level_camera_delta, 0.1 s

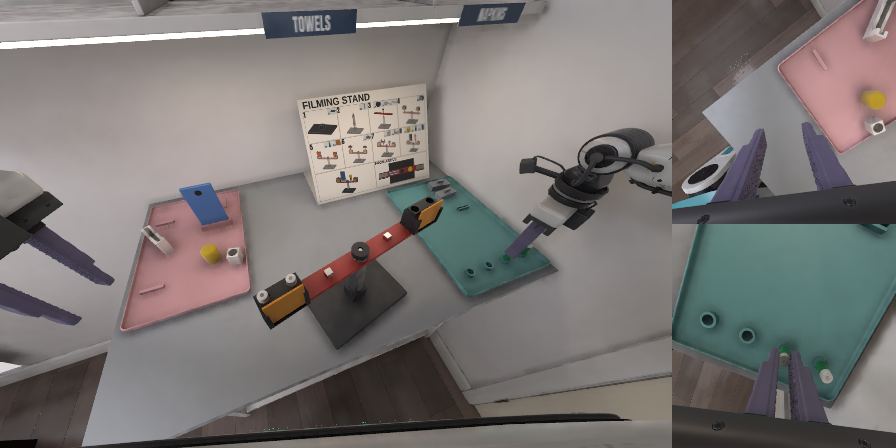R 430 441 314, 0 100 0, 82 0 57, 13. L -352 299 133, 0 100 0, 14 0 99, 45. Base. Head -3 48. Camera 1355, 0 74 67, 100 0 0

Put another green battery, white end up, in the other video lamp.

R499489500500500500496 B500500500
